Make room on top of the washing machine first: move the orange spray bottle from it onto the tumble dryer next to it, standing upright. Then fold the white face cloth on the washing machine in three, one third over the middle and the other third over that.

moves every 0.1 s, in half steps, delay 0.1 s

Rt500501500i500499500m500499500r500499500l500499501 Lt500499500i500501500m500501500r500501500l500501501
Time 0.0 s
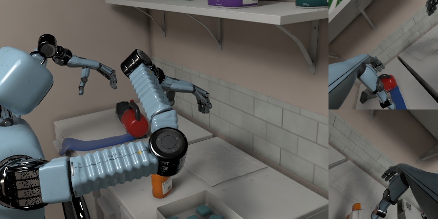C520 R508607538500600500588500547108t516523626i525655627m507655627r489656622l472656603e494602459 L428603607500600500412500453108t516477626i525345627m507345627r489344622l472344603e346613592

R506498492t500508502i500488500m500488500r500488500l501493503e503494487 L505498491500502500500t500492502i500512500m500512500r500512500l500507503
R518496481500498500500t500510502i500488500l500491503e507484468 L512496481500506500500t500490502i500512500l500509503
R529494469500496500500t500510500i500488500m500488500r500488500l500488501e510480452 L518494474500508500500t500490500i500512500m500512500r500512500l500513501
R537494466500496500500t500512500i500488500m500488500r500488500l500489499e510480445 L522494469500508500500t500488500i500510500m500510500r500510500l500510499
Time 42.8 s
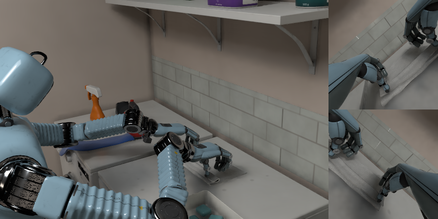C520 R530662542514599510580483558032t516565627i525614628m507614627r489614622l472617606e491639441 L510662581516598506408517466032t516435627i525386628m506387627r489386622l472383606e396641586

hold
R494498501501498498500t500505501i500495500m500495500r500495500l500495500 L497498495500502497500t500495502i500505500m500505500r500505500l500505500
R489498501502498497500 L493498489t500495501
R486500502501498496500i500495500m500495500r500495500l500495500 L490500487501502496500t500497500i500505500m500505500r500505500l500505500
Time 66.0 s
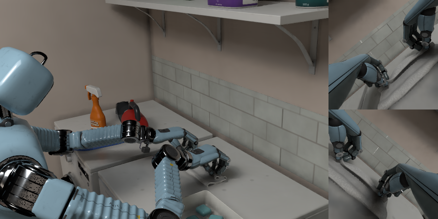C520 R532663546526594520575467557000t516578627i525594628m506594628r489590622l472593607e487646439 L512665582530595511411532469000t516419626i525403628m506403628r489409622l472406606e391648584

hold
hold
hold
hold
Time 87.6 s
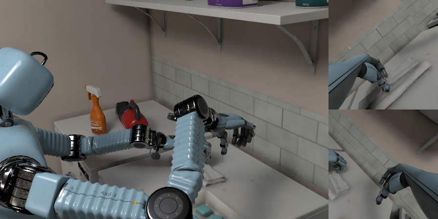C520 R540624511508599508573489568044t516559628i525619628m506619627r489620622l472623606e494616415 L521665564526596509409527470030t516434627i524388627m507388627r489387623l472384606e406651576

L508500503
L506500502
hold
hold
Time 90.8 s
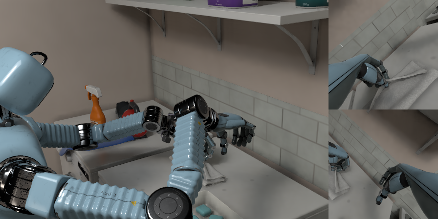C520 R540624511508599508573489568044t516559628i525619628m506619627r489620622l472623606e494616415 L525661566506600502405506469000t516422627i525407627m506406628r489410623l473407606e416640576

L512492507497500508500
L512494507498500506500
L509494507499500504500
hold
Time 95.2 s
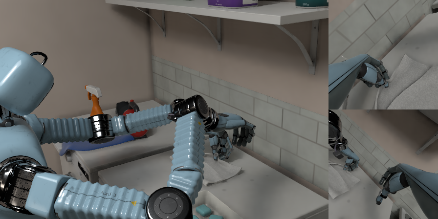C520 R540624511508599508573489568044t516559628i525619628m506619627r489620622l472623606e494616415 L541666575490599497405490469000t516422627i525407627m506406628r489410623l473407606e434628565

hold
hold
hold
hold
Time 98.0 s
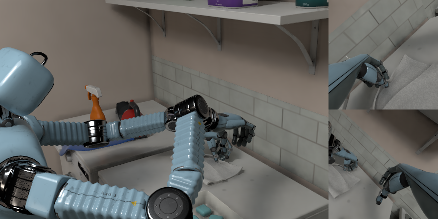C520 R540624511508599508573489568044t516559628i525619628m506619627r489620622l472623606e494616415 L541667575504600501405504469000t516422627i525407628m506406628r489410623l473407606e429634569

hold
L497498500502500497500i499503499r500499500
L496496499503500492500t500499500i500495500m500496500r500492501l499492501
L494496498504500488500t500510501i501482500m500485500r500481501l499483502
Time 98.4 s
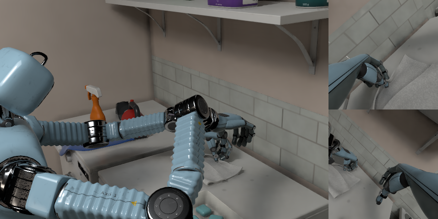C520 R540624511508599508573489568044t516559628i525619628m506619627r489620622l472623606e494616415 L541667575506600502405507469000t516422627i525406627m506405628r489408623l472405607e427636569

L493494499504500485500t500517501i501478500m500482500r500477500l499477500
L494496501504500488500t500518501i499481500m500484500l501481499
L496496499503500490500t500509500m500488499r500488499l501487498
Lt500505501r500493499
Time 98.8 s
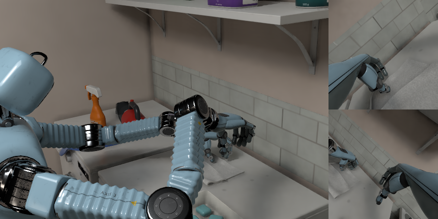C520 R540624511508599508573489568044t516559628i525619628m506619627r489620622l472623606e494616415 L540666575515599505406516469037t516438628i525383628m506386628r489385623l472382607e424639571

hold
Lt501499499
Lt501499497
Lt500500498
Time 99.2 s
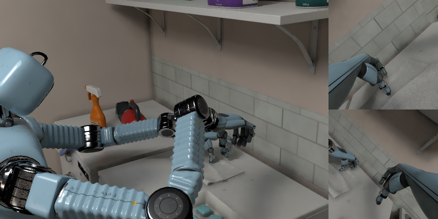C520 R540624511508599508573489568044t516559628i525619628m506619627r489620622l472623606e494616415 L540666575516599505406517469043t516441628i525381628m506381627r489380622l472378606e423640571

hold
R499500502t500505499i500494499m500494500r500494500l500494500 L497498500t500495499i500506499m500506500r500506500l500506500
R503508512t500511501i500489500m500489500r500488500l500488500 L495492503t500490501i500511500m500511500r500512500l500511500
R507516523499502502500t500508502i500499500m500499500r500493500l500494500 L493484509500500503500t500493502i500501500m500501500r500506500l500506500
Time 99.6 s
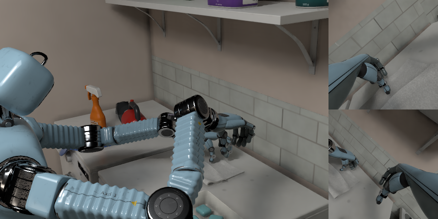C520 R541625512508599508573489568033t516564628i525613627m506613627r489614622l472616606e495617416 L540665575516599505406517469033t516436627i525387627m506387627r489386622l472384606e423640572

R511522531t500505499i499495500m500497500r500494500l500495500 L490480515498498506500t500497499i500501500m500499500r500504500l500504500
R514524537499502502500t500501500i500496500m500496500 L488478519498498506500t500498500i500504500m500504500r500503500l500503500
R516530541499502502500 L485484519498498506500t500496499i500502500m500502500r500503500
R518532545499502502500i500498500 L484492520498498506500t500494500i500502500m500501500
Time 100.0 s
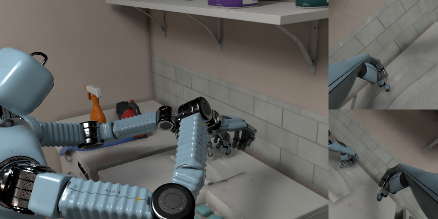C520 R543630519506600506574491567023t516569628i525609628m506609627r489609622l472612606e496618422 L538662579513599504406513468025t516431628i525390628m506389627r489391622l472388606e422637573

R516538548497502500500 L482498526497496508500t500499500m500500501
R512542550497504500500 L481498531497494508500t500499500i500502500m500502500
R512542553499504502500 L478498531498494509500t500497499i500502500m500504500
R512542553499502502500t499497500 L477498533498494509500t500501500
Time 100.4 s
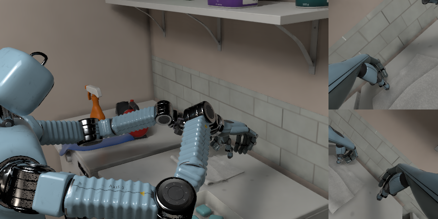C520 R547640531504600504576494565022t516569629i525608628m506608627r489608622l472611606e496622436 L533661585506600503407507464020t517427628i525391628m506391627r489391622l472389606e421635576

R510546551499502502500 L479500530497494508500t500499499
R508548552499504502500t500499500 L483502525498496506500
R509546550499504502500 L487508520499496504500t500502500
R509544547t500502500 L489512517498496503500
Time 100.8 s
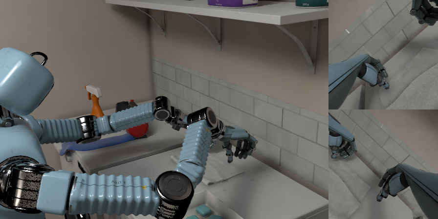C520 R549649541502600502577497564024t515567629i525608628m506608627r489608622l472611606e495624445 L529662591502600501408502461017t517426627i525392628m506392627r489391622l472389606e419633578

R505542545500502500500 L493516512
R504542541500504500500t500502499 L495518506499498502500
R502542537500504500500
R501540531 L500502500
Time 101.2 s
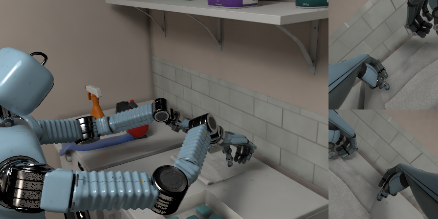C520 R550660552501600501578499562022t516569628i525608628m506608627r489608622l472611606e492627459 L527666593500600499409500459021t516429628i525392628m506392627r489391622l472389606e418635578

R501534528500502500500t501503499
R501526521
R499514512t500500501
Rt500501500
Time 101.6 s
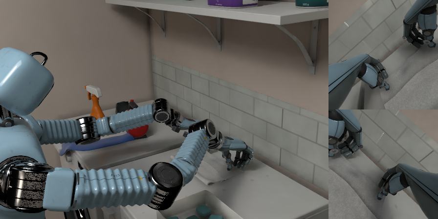C520 R550666557500600501579499562019t516572628i525608628m506608627r489608622l472611606e489628464 L528666593500600500409500459021t516429628i525392628m506392627r489391622l472389606e418635578

Rt500499500 Lt500501500
Rt500498500
hold
Rt500499500
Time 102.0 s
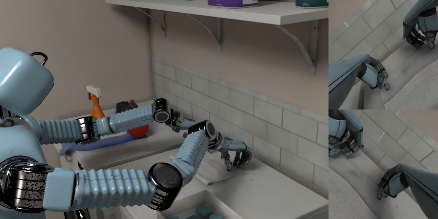C520 R550666557501600501579499562021t516570628i525608628m506608627r489608622l472611606e489628464 L528666593500600500409500459022t516430628i525392628m506392627r489391622l472389606e418635578

hold
R500498500
hold
Lt500499500
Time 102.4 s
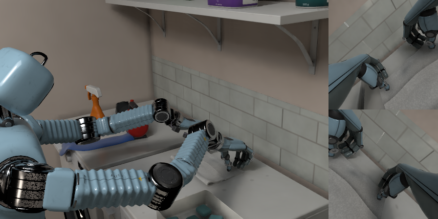C520 R550666557501600501579499562021t516570628i525608628m506608627r489608622l472611606e489628464 L528666593500600500409500459022t516430628i525392628m506392627r489391622l472389606e418635578

R498498499
hold
R501500498 L500502500
R503504500 L502506501
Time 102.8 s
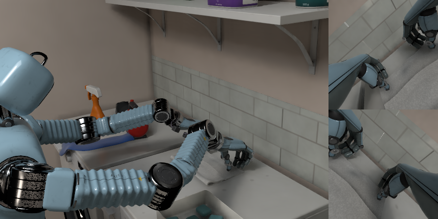C520 R550666557501600501579499562021t516570628i525608628m506608627r489608622l472611606e489628464 L528666593500600500409500459021t516430628i525392628m506392627r489391622l472389606e418635578

R502506501 L504508501
R502508501 L504508501
R502506501 L502506501
R502506501 L500506500
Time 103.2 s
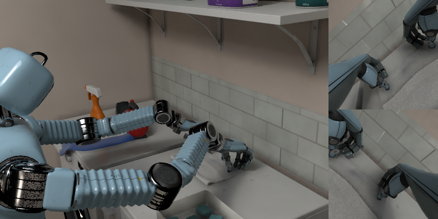C520 R551668557501600501579499562021t516570628i525608628m506608627r489608622l472611606e489629465 L529668593500600500409500459021t516429628i525392628m506392627r489391622l472389606e419635577

R500504500 L500506500
R498504499 L500504500
R500506500 L498504499
R500506500 L498506499
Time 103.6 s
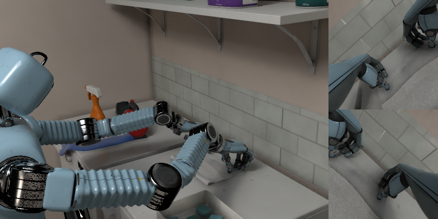C520 R551668557501600501579499562021t516570628i525608628m506608627r489608622l472611606e489629465 L529669594500600500409500459021t516429628i525392627m506392627r489391622l472389606e419635577

R498506499 L500506500
L500508500t500501500
Rt500499500
R500508500t500498500
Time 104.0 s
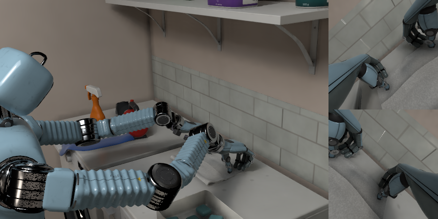C520 R551668557501600501579499562020t516571627i525608627m506608627r489608622l472611606e489629465 L529669593500600500409500459021t516429627i525392627m506392627r489391622l472389606e419636577

Lt499501501
Rt500497501 Lt499502501
Rt499497501
Rt499497501 Li500501500
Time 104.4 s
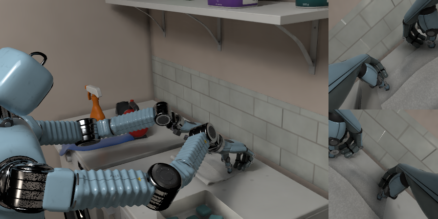C520 R551668557501600501579499562022t516569628i525608627m506608627r489608622l472611606e489629465 L529669593500600500409500459021t516430628i525392627m506392627r489391622l472389606e419636577

Rt499496501 Lt500503500
Rt500496501 Lt500504500
Rt500495501
hold
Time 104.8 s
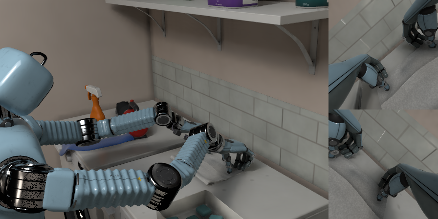C520 R551668557501600501579499562023t515568628i525607627m506607627r489608622l472611606e489629465 L529669593500600500409500459022t516431628i525393627m506393627r489391622l472389606e419636577

Rt500495501 Lt500504501m500499500
Rt500494501 Li500499500
Rt500495500 Lt500504501
Rt500497500
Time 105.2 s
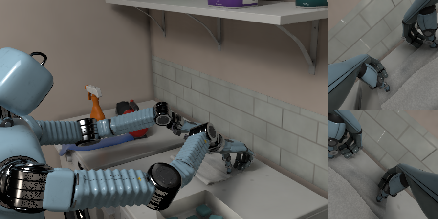C520 R551668557501600501579499562027t515564629i525608627m506608627r489608622l472611606e489629465 L529669593501600500409500459024t516433628i525393627m506392627r489391622l472389606e419636577

Rt500498499 Lt499504501
Rt500501499 Li501499500
Rt501503498 Lt499504500
Rt501506498 Lt499507500
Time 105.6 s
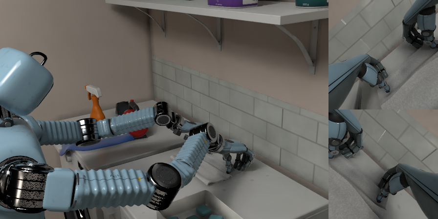C520 R551669557501600501579499562026t516565628i525608627m506608627r489608622l472611606e488629465 L529669593500600500409500459026t515435629i525392627m506392627r489391622l472389606e419636577

Rt500502499 Lt499507500
Lt499505500i499500500
Lt500500499
Lt500497499
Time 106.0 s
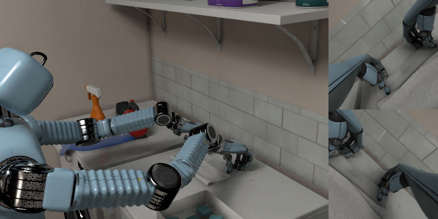C520 R551669557501600501579499562023t516567627i525608627m506608627r489608622l472611606e488629465 L529669593500600500409500459031t515439629i525392627m506392627r489391622l472389606e419636577

Rt500506499i500495500m500495500r500495500l500495500 Lt501487497i500505500m500505500r500505500l500505500
Lt501488498
R501506498i500495500m500495500r500495500l500495500 Li500505500m500505500r500505500l500505500
R501506498t500503500i500495500m500495500r500495500l500495500 Lt501496500i500505500m500505500r500505500l500505500
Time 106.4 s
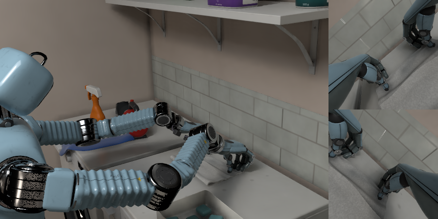C520 R551669557501600501579499562015t516572626i525603628m506603627r489604622l472607606e488629465 L528669593500600500409500459016t516429626i525396627m506396627r489396622l472394606e419636577

Ri500495500m500495500r500495500l500495500 L500506500i500505500m500505500r500505500l500505500
R500508500i500495500m500495500r500495500l500495500 Li500505500m500505500r500505500l500505500
Rt500495502i500495500m500495500r500495500l501494500 Lt500505501i500505500m500505500r500505500l500505500
Ri500495500m500495500r500495500l501494500 Li500505500m500505500r500505500l500505500
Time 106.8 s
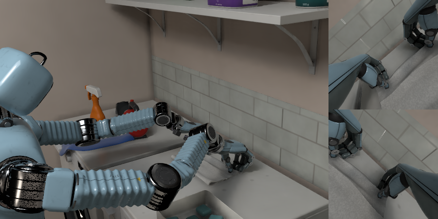C520 R551669557501600501579499562007t516574626i525597628m506598627r489598622l472601606e488629465 L528669593500600500409500459007t516426627i525402627m506402627r489402622l472400606e419636577

Ri500495500m500495500r500495500l500495500 Li500505500m500505500r500505500l500505500
Ri500495500m500495500r500495500l500495500 Li500505500m500505500r500505500l501505500
R500510497t500508498i500499500m500499500 Lt500499500m500502500r500504500
Rt501512497i499499499m500499499 Lt500491498i500501500
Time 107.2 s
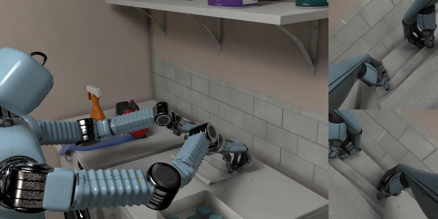C520 R551668557501600501579499562003t516572628i525592628m507593628r489592622l472594606e488629465 L529669593500600500409500459005t516429628i525408627m507407628r489408622l472406606e419636577

Rt501513496i499498499m500499499 Lt500489497i499501499m500501499
R501508498
hold
hold
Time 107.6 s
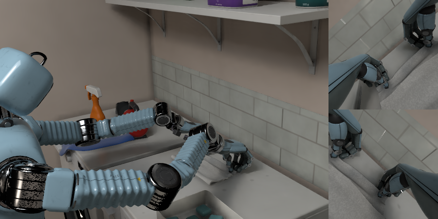C520 R551669557501600501579499562000t516577627i525593628m507595628r489591622l473593606e488629465 L528669593500600500409500459001t516424627i525407627m507407627r489410622l473407606e419636577

hold
L502508501
hold
L500508500
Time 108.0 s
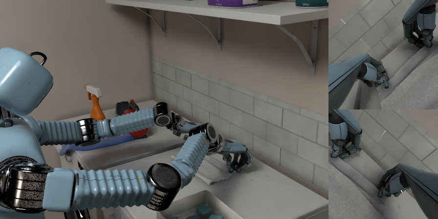C520 R551669557501600501579499562000t516577627i525593628m507595628r489591622l473593606e488629465 L529669593500600500409500459001t516424626i525407627m507407627r489410622l473407606e419636577

hold
hold
R501502498 L500502500
R498494499 L497496500
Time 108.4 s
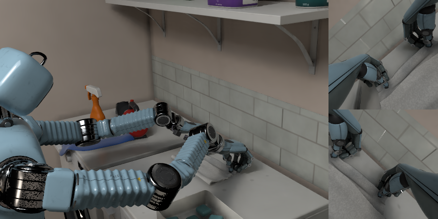C520 R551668557501600501579499562000t516577627i525593628m507595628r489591622l473593606e489629465 L528669593500600500409500459001t516424626i525407627m507406627r489410622l473407606e419636577

R498486499 L497488500502502501500
R497480498497500500500 L498480499
R495478496 L498476499
R497478498 L497478500
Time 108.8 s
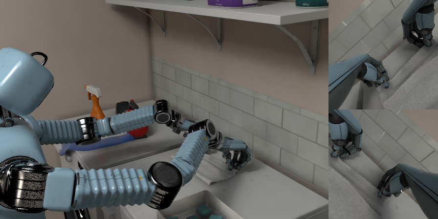C520 R550665557500600500579500562000t516577627i525593628m507595628r489591622l473593606e489627465 L528666593500600500408500460001t516424626i525407627m507406627r489410622l473407606e419634577

R497478498500502500500 L497478500
R497478495 L498478499
R498482496 L500482497
R498486499499500502500 L500484497
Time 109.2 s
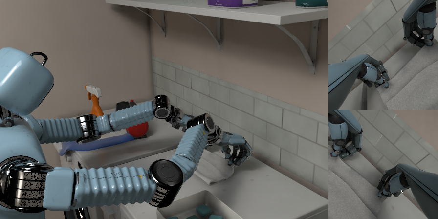C520 R550660556501600500579500561000t516577627i525593628m507595628r489591622l473593606e490626464 L528661593500600500408500460001t516424626i525407627m507406627r489410622l473407606e419633578

L498490499
L497496500500502500500
hold
hold
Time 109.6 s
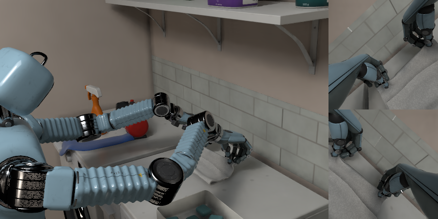C520 R550659556500600499579501561000t516577627i525593628m507595628r489591622l473593606e490625465 L528660593500600500408500461001t516424626i525407627m507406627r489410622l473407606e419632578

hold
hold
R494490495 L495492496
R489482491501500498500 L489484494
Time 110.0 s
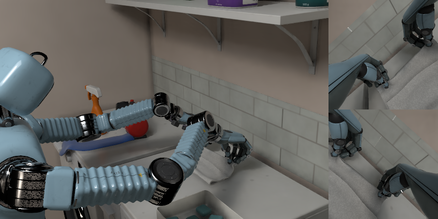C520 R549659556500600499579501561000t516577627i525593628m507595628r489591622l473593606e490625464 L527660593500600500408500460001t516424626i525407627m507406627r489410622l473407606e419632578

R486478489501502498500 L485478493501502498500
R483478489501502498500 L482476494
R479476488501502498500 L482476491501502498500
R478472486 L482474491501502498500
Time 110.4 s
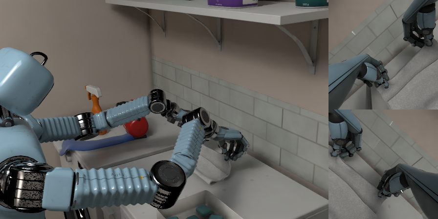C520 R546655554501600501580498560000t516577627i525594628m507595628r489591622l473593606e491625461 L525655591501600501408501461001t516424626i525407627m507406627r489410622l473407606e417631580

R478470486501502498500 L480472490501502498500
R475470486 L479470488
R474468485 L473470489501502498500
R470468484501502498500 L470470487
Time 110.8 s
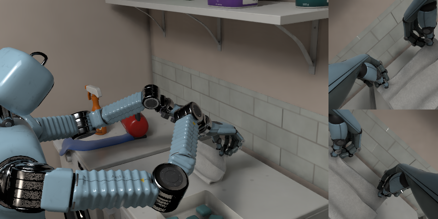C520 R541648551503600502581497559000t516578627i525594628m507595628r489591622l473593606e493625457 L520649589503600502407503463001t516424626i525407627m507406627r489410622l473407606e414631583

R467468484 L467470484500502497500
R466470481e506488482 L466470481
R464470482501500498500e506486482 L466472481500502500500
R462470480501502498500 L468470483501502498500
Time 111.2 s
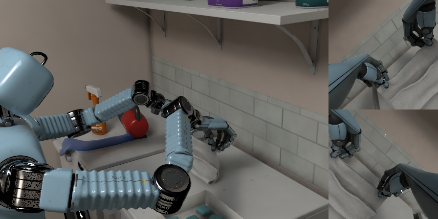C520 R534641547504600503581495558000t516578627i525594628m507595628r489591622l473593606e494624453 L513642585505600503407505464001t516424626i525407627m507406627r489410622l473407606e408630586

R465472480 L471470485
R466470481498500499500t501509497 L473470486
R468470483500500497500 L473470486501500498500
R470470487501500498500 L471470488
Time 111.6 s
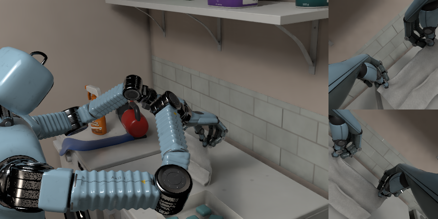C520 R525634543507600504582492557000t516578627i525594628m507595628r489591622l473593606e495622449 L506635582507600504407508464001t516424626i525407627m507406627r489410622l473407606e404628588

R476470489 L474472487500500497500
R480472490500500500500 L480470487
R480474490501500498500 L483474489
R485478490 L485476490500502500500e492484507
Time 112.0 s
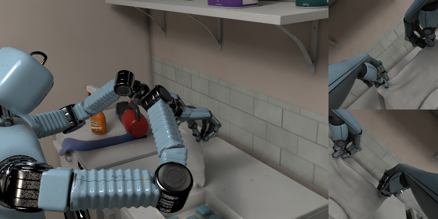C520 R521629541507600505582491557000t516578627i525594628m507595628r489591622l473593606e495620449 L502630579508600504407509464001t516424626i525407627m507406627r489410622l473407606e402626589

R486480492 L483480492501502498500e491486508
R486480492500500497500 L487482495
L492488497
R498494499500500500500
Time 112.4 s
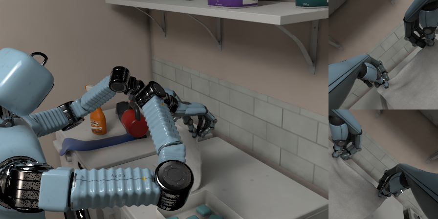C520 R518624539509599505582489557000t516578627i525594628m507595628r489591622l473593606e496618449 L499625578509599504407510465001t516424626i525407627m507406627r489410622l473407606e401623591

hold
hold
R500500497
hold
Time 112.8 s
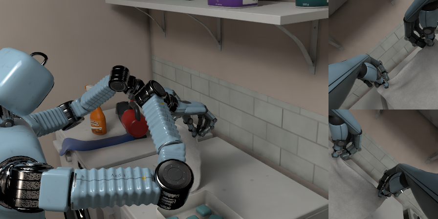C520 R518624539509599505582490557000t516578627i525594628m507595628r489591622l473593606e496618449 L499625578509600504407510465001t516424626i525407627m507406627r489410622l473407606e401623591

hold
hold
hold
hold
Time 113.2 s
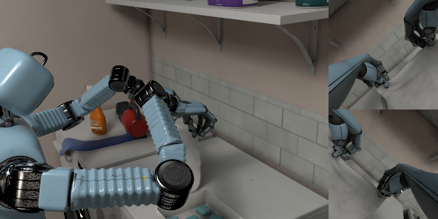C520 R518624539509599505582490557000t516578627i525594628m507595628r489591622l473593606e496618449 L499625578509600504407510465001t516424626i525407627m507406627r489410622l473407606e401623591

hold
hold
R506506502 L508504503
R513512505 L515510507
